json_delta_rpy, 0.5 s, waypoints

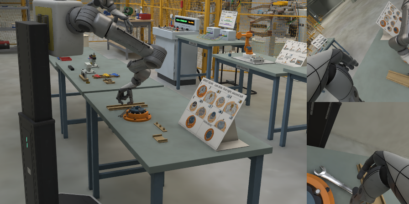R 439 -33 52, 0 0 -100, -63 78 0, 11, tips 17 31 122, 18 70 123, 7 47 80, -11 43 72. L 568 212 467, 0 0 -100, -64 77 0, 104, tips 9 10 133, 25 -112 135, 6 -113 135, -11 -113 131. Base. Camera -840 -1970 743, 59 76 -28, 79 -61 2

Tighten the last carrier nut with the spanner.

{"right": {"position": {"x": 0.0, "y": 0.0, "z": -48.0}, "rotation": {"roll": -0.3, "pitch": -0.1, "yaw": 0.7}, "grip": 0.10, "thumb": {"thumb_x": 0.5, "thumb_y": -0.7, "thumb_z": 0.5}, "index": {"index_x": -1.0, "index_y": 0.5, "index_z": 0.4}, "middle": {"middle_x": -0.1, "middle_y": -0.7, "middle_z": -0.4}, "ring": {"ring_x": 0.0, "ring_y": 0.0, "ring_z": 0.1}}, "left": {"position": {"x": 0.2, "y": -0.1, "z": -0.1}, "rotation": {"roll": -0.1, "pitch": 0.2, "yaw": 0.3}}, "base": {"forward": 0.1, "left": -0.2, "turn_left": 0.0}}
